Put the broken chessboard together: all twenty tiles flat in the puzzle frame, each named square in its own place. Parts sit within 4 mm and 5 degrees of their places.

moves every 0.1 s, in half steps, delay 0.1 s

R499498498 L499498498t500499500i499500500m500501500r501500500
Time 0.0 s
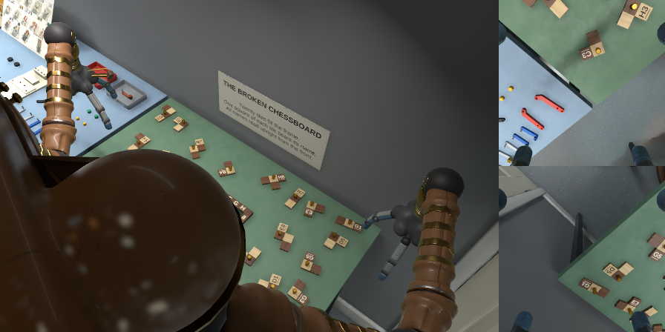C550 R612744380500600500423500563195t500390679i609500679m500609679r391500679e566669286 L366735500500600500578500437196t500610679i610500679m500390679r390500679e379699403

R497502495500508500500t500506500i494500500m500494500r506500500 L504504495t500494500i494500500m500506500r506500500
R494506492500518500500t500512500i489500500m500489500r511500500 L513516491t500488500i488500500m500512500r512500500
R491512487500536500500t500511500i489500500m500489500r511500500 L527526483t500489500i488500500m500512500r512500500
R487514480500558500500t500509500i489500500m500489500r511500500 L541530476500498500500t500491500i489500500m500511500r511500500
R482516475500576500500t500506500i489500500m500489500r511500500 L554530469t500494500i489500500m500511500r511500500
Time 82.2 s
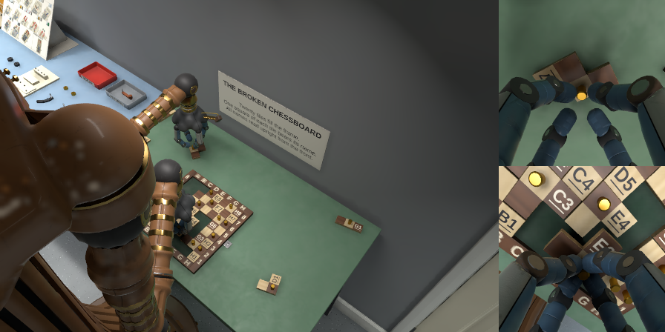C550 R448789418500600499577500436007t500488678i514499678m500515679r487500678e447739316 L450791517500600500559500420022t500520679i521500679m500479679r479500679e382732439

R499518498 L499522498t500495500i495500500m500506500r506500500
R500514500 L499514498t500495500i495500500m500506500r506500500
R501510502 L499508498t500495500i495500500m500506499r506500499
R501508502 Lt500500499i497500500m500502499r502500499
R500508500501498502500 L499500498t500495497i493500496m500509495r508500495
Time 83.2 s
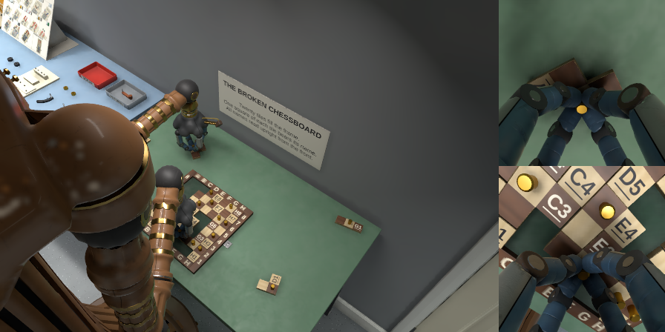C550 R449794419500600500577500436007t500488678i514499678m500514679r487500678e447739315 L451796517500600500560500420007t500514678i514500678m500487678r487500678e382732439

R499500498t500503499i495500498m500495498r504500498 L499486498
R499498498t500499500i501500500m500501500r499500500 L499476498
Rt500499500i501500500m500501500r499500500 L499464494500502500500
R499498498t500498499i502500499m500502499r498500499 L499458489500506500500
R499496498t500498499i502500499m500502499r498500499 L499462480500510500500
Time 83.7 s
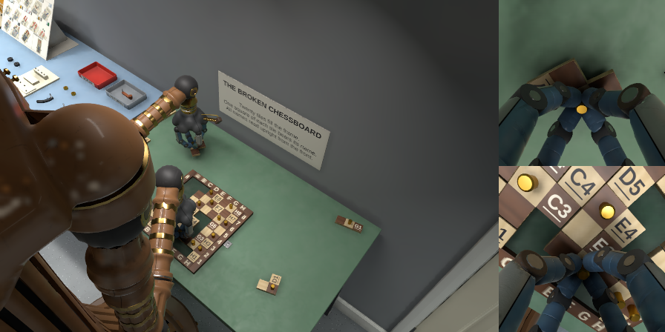C550 R449794419500600500577500436011t500486679i516499679m500516679r485500679e447739315 L450789516500600500558500419007t500514678i514500678m500487678r487500678e382732439

R499492498t500493500i506500500m500506500r494500500 L497472472498512501500
R499482498t500492500i507500500m500508500r493500500 L496482466498516501500
R502470499i505501501m500505501r494500501 L496488463500520500500
R516466501500496500500t500497500 L496494462500520500500
R535468502500490500500 L496498462498520501500
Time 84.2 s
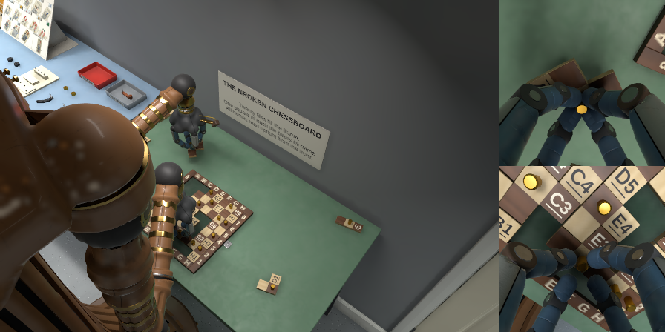C550 R450788419500600500578500437026t500477678i523500679m500523679r478500679e447739317 L449784508500600500544500410007t500514678i514500678m500487678r487500678e378735434

R562474506500482500500 L496498462498520501500
R591480509500474500500 L496500462500520500500
R612488511500466500500 L496498463500520500500
R626496512499464498500 L496498462500520500500
R631498512499462498500 L496500462500520500500
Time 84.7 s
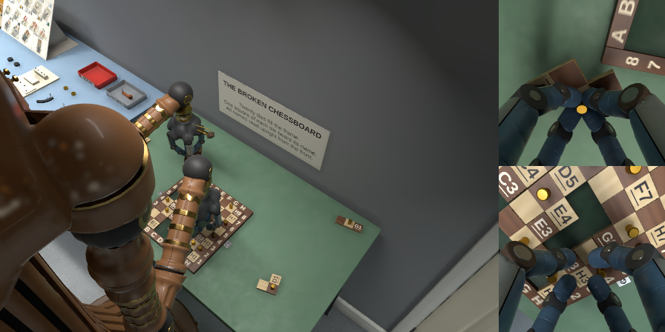C550 R476784421499600500592501460027t500477679i523500679m500523679r478500679e449740324 L448784497500600500526500403007t500514678i514500678m500487678r487500678e374737428

R631498512499462498500 L494500463500520500500
R631500512501462497500 L494498463498520501500
R633500511501462497500 L496498462498518501500
R633498511501462497500 L495500460500518500500
R631498512501462497500 L496498462500520500500
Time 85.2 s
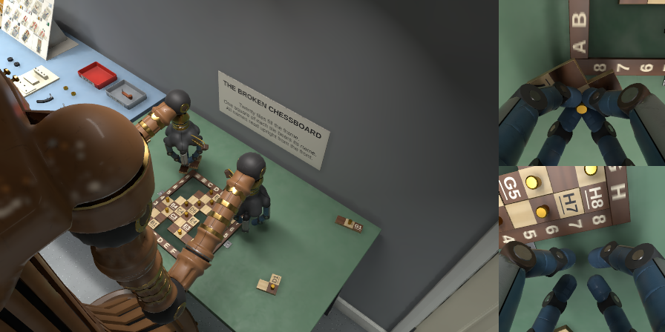C550 R513784425499600500600501496027t500477679i523500679m500523679r478500679e456740342 L447784487500600500508500400007t500514678i514500678m500487678r487500678e370739421

R631498512501462497500 L496498462500520500500
R632498514501462497500 L496498462500520500500m500516490
R632498514500462496500 L494500463498520501500
R632496514500462496500 L494500463498520501500
R632496514501462497500 L494498463500520500500
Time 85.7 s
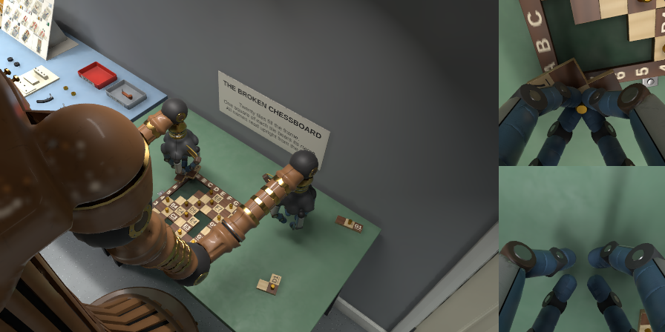C550 R550784428498600500595502532027t500477679i523500679m500523679r478500679e471733363 L446784477500600500488500401007t500514678i514500678m500487678r487500678e366740416

R632498514501462497500 L495498460500520500500
R632502514500462496500 L496500462500520500500
R629504513502462495500 L494500463500520500500
R617506511502466495500 L494502467500518500500
R600508510502470495500 L494504472500514500500
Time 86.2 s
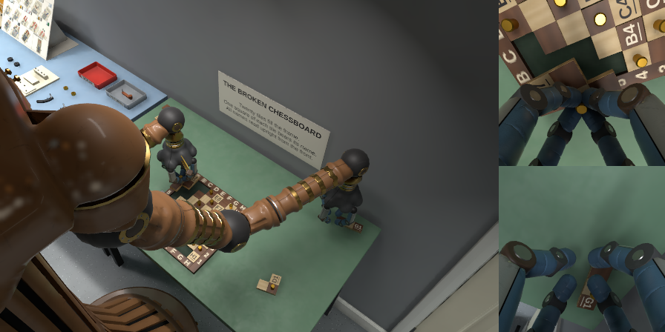C550 R585786431498600500577502563027t500477679i523500679m500523679r478500679e497718378 L445784467500600500469500405007t500514678i514500678m500487678r487500678e361740410

R572510507500478496500 L495512478498510501500
R543512504500488496500 L497514486498506501500
R517508502500494496500 L497508495
R503500501
R497498499501500497500
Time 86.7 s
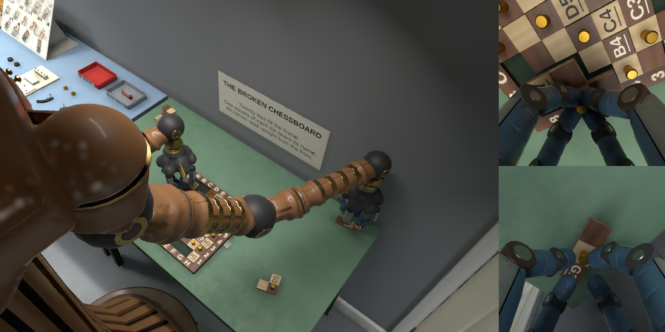C550 R597789432499600499569501572027t500477679i523500679m500523679r478500679e507710380 L444787464499600500464500407007t500514678i514500678m500487678r487500678e360740408

Li483500489m499516491r516501491
L497500499
hold
R496496502
R495496503 L496500500
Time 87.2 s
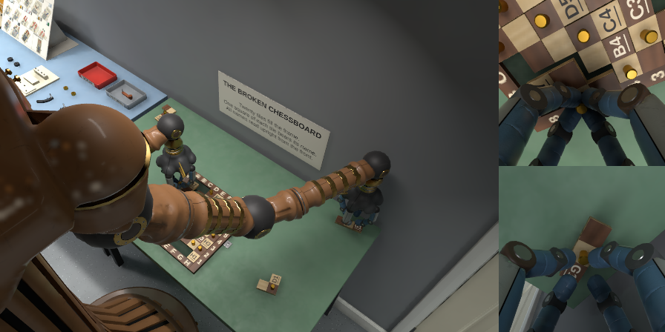C550 R597789433500600500569500572027t500477679i523500679m500523679r478500679e507711380 L444787464499600500465499406007t500514678i514500678m500487678r487500678e360740408

hold
hold
hold
R497510499t500505500i494500500m500494500r505500500 L498512501502504499500
R496522500 L498524501502506499500
R496526500t500505500i494500499m500494499r505500499 L497522499499504498500
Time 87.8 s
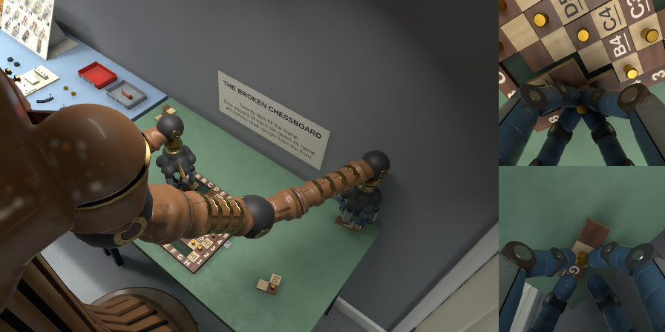C550 R597791433500600500569500572022t500479679i521500679m500521680r479500679e507711380 L444789464500600500463500407007t500514678i514500678m500487678r487500678e359740407

R497522499t500505500i494500499m500493499r506500499 L497516499499502498500
R496514497t500505500i494500500r505500500 L496514497
R497504499t500505500i495500500m500495500 L496512497
R496500500t500502499i497500498m500496498r503500498 L496510497
Rt500506496i490500494m500490494r509500494 L496508497
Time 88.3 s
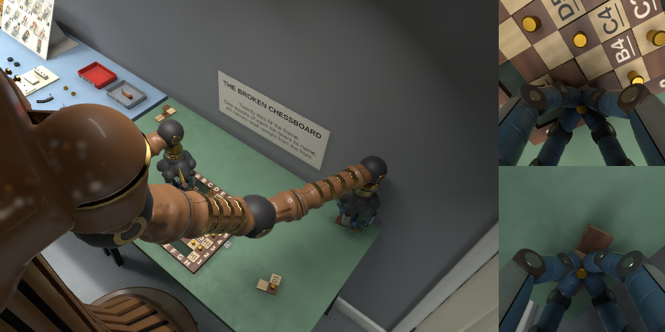C550 R597795433500600500569500572010t500485680i515500680m500515680r484500680e507710380 L444794464500600500462500408007t500514678i514500678m500487678r487500678e358740406

R497500499t500510493i484500489m500484489r516500489
Rt500511492i483500489m500483489r517500489
Rt500511493i484500490r516500490
R497496499t500510494m501485491
Ri485500491r515500491
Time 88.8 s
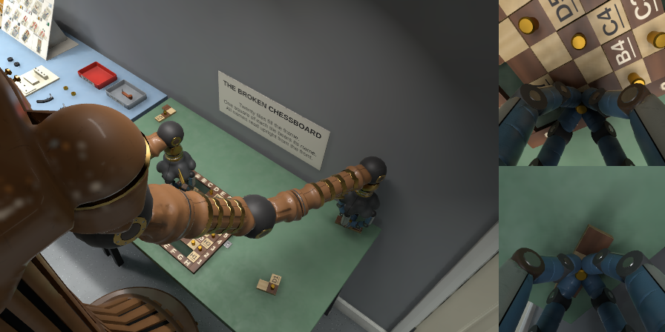C550 R596796433500600500569500572007t500486678i513500678m499513678r486500678e507710380 L444794464500600500462500408007t500513678i514500678m500487678r487500678e358740406

hold
R497496499
R496496497
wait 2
R497496499
hold
R497490499 Lt500494497i491500495m500508496r508500496
R497480499 Lt500499500i499500500m500501500r501500500
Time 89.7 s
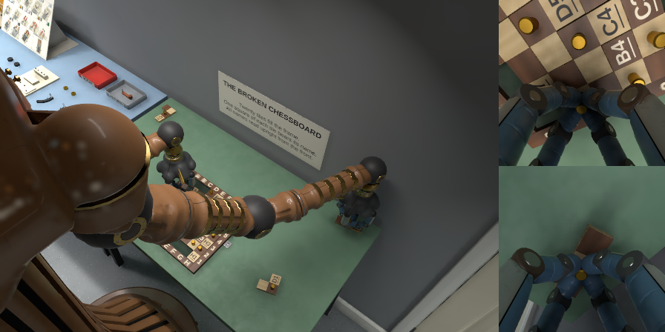C550 R596795433500600500569500572007t500486678i513500678m499513678r486500678e507711380 L444794464500600500462500408007t500513678i514500678m500487678r487500678e358740406

R490468498 L497498499t500501500i501500500m500499500r499500500
R476458497e477514503 Lt500502500i501500500m500498500r498500500
R453458493500502500500e457530496 L497498499t500502499i502500499m500498499r498500499
R425466487500504500500e441544483 L497496499t500503499i502500499m500497499r497500499
R405476483500504500500 L497486499t500507500i507500500m500492500r492500500
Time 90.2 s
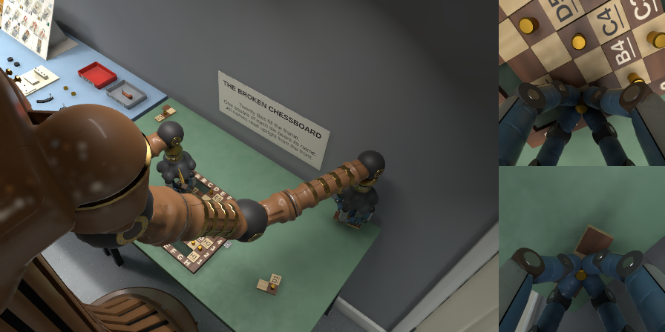C550 R589786432500600500570500571007t500486678i513500678m499513678r486500678e496719377 L444794464500600500462500408013t500516678i516500678m500484679r484500678e358741406

R388486480498504501500 L497472499
R378494479499506503500 L498466508500504500500i505500501m500495501r495500501
R377498477499506503500 L493468522500514500500
R378500479499504503500 L487472543500528500500
R376500480499504503500 L479476568500542500500
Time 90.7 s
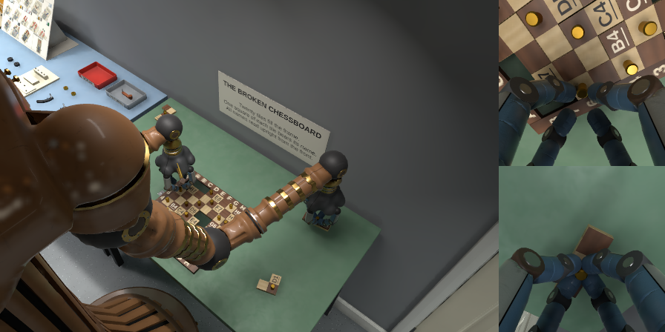C550 R558783426501600501574499568007t500486678i513500678m499513678r486500678e473733362 L443787467501600500454500411026t500523679i523500679m500477679r477500679e360740409

R378500479499506503500 L473484589501554502500
R380502478499506503500 L468492603501562502500
R382502479499504503500 L467498608500566500500
R382500479499504503500 L467498608500568500500
R382500479499506503500 L467498608501570502500
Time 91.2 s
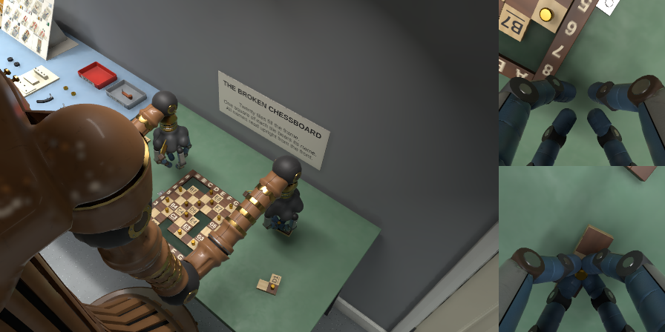C550 R526783421502600500577499564007t500486678i513500678m499513678r486500678e457740342 L435784494500600499414500449026t500523679i523500679m500477679r477500679e367739421

R380500478499506503500 L467498613503570501500
R380500478500504504500 L466498615502572499500
R377500477500504504500 L465498614502572499500
R377502477499506503500 L465498614503572501500
R377502477499506503500 L466498615504572500500
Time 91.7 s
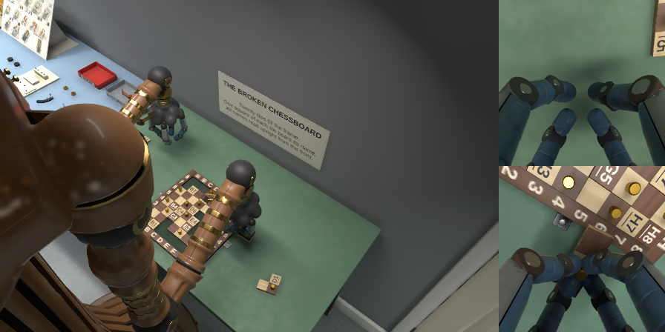C550 R493783415501600500580499560007t500486678i513500678m499513678r486500678e447740323 L427784525500600498401500515026t500523679i523500679m500477679r477500679e374733441

R379500476499504503500 L466498615504572500500
R379500476499504503500 L466502615503572501500
R382502479501506502500 L468506610503568501500
R397504480 L472508596502562499500
R414508482499502503500 L476510578504552498500
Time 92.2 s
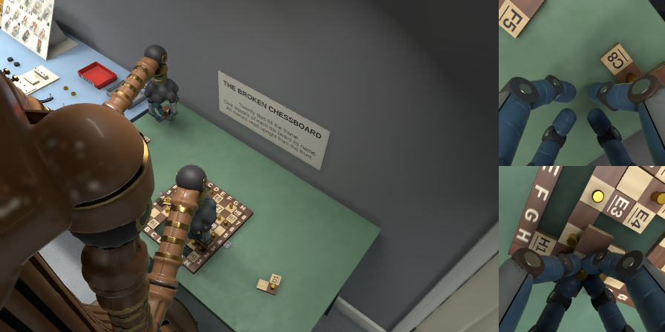C550 R461784410501600500583499556007t500486678i513500678m499513678r486500678e443738309 L418786557500600498433501574026t500523679i523500679m500477679r477500679e375722465

R441512486499502503500 L483512554504536500500
R466514491 L493512529504520500500
R486508494 L498506510
hold
Ri485499491m500486492r516499491 L501498497503500501500
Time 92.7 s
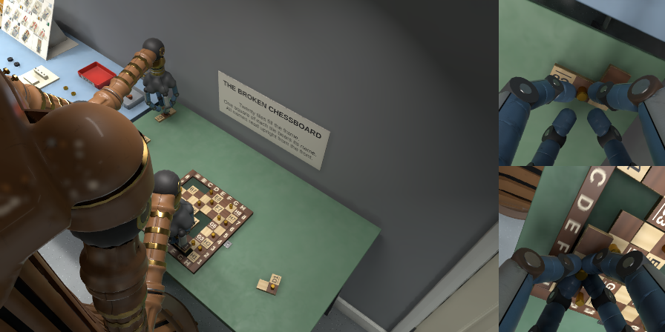C550 R449786408500600500584500555007t500486678i513500678m499513678r486500678e442737306 L415789568500600499452501588026t500523679i523500679m500477679r477500679e374718472

L501498497
hold
hold
R503500496 L503496496
R504502495 L504494495
hold
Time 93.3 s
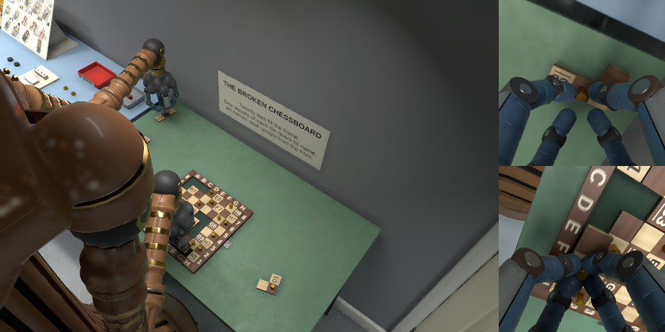C550 R449787408500600500584500555007t500486678i513500678m499513678r486500678e442737306 L415789568500600500452500588026t500523679i523500679m500477679r477500679e374718471

hold
hold
R502512499500502500500 L501512497t500497500i497500500m500504500r504500500
R500524500e506500499 L501524497t500495500i495500500m500505500r505500500
R499524498 L501526497500502500500m500506500r505500500
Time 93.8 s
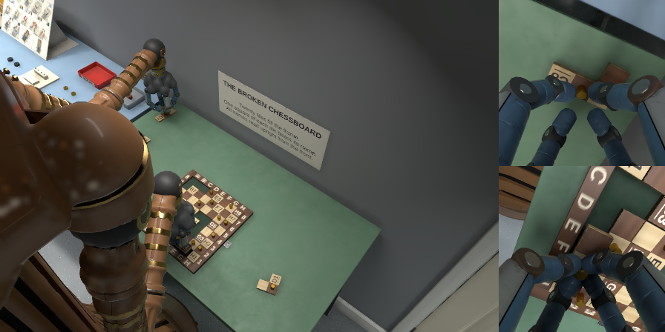C550 R450789408500600500584500554007t500486678i513500678m499513678r486500678e442737305 L415791568500600500452500588024t500522679i522500679m500478679r479500679e375718471

R501518497 L499520498t500495500i495500500m500506500r506500500
R502514495 L498514496t500495500i495500500m500506500r506500500
R502512495 L500506496t500495500i495500500m500506500r506500500
R503510496 Lt500499500i494500499m500504499r506500499
R503508496 L501500497t500497498i495500497m500506496r506500497
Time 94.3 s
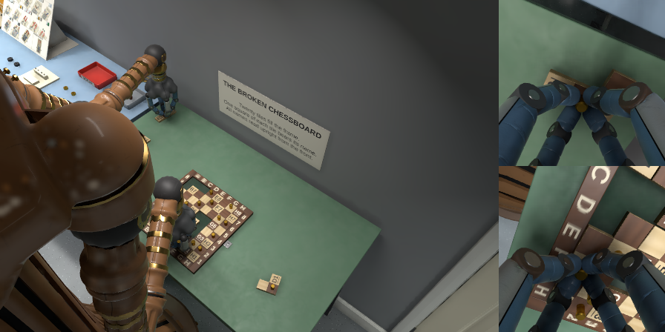C550 R450794407500600500584500554007t500486678i513500678m499513678r486500678e442737304 L415795568500600500453500588011t500515680i516500680m500485680r485500680e375718471

Lt500492495i488500492m500513492r512500492
Lt500488492i482500488m500518488r517500488
Lt500488493m500518489r517500489
hold
hold
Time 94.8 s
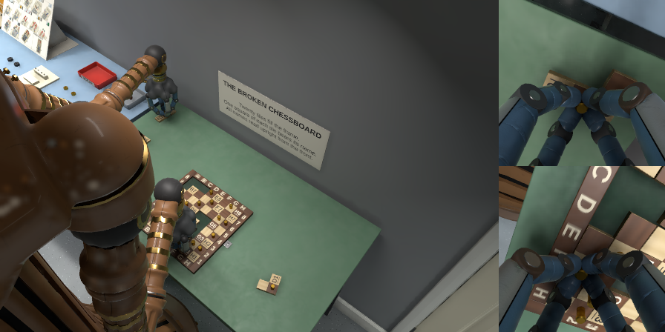C550 R450794407500600500584500554007t500486678i513500678m500513678r486500678e442737304 L415796568500600500453500588007t500514678i514500678m500487678r487500678e375718471

Lm500516490
L499496498
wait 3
Rt500505497i492499495m500493496r508499495 L500484496
R501498497t500501500i499500500m500499500r501500500 L502472495500498500500
R501496497t500499500i501500500m500501500r499500500 L506462486500494500500
